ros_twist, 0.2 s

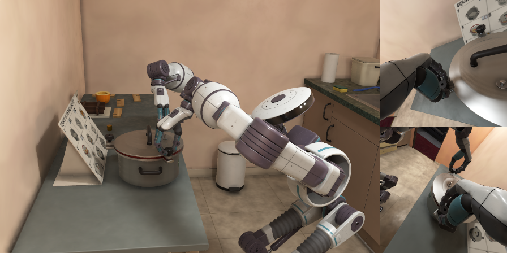R 536 -396 177, -1 0 -100, 35 94 -1, 26, tips 20 36 153, 33 83 154, 9 82 154. L 625 -112 178, -1 1 -100, -99 -16 1, 25, tips 22 -34 153, 34 -79 155, 8 -81 154. Base. Camera 1144 1122 762, -41 -84 -34, -90 43 4

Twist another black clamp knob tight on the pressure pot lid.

right_twist: {linear: {x: 0.000, y: 0.001, z: 0.001}, angular: {x: -0.03, y: 0.00, z: -1.68}}
right_gripper: {position: 0.010}
right_thumb: {thumb_x: 0.000, thumb_y: 0.000, thumb_z: 0.000}
right_index: {index_x: 0.002, index_y: -0.008, index_z: 0.002}
right_middle: {middle_x: -0.001, middle_y: -0.006, middle_z: -0.001}
left_twist: {linear: {x: 0.000, y: -0.002, z: 0.001}, angular: {x: -0.02, y: -0.02, z: -1.70}}
left_gripper: {position: 0.009}
left_thumb: {thumb_x: -0.005, thumb_y: -0.006, thumb_z: 0.000}
left_index: {index_x: 0.000, index_y: 0.007, index_z: -0.004}
left_middle: {middle_x: -0.001, middle_y: 0.008, middle_z: -0.002}
cmd_vel: {linear: {x: 0.000, y: 0.000}, angular: {z: 0.00}}
